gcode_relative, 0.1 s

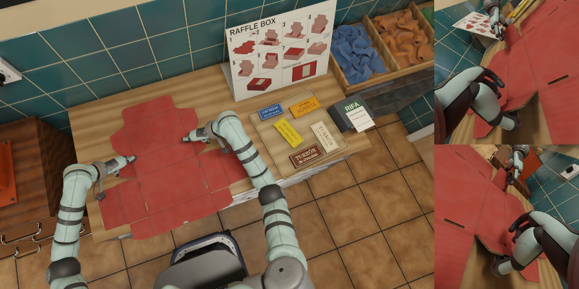R 576 -142 37, 5 13 -99, 35 93 14, 29, tips 13 11 91, 13 68 91, 5 37 63. L 568 125 37, 5 -13 -99, -40 91 -14, 29, tips 13 -11 91, 13 -68 91, 5 -36 63. Base. Camera 256 -112 1010, 28 -10 -95, -33 -94 1

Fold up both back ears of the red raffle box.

T1 G91 G1 X0.1 Y11.9 Z6.6 A0.0 B0.0 C0.0 S28.8
T2 G91 G1 X0.2 Y-11.7 Z4.9 A0.0 B0.0 C0.0 S27.8
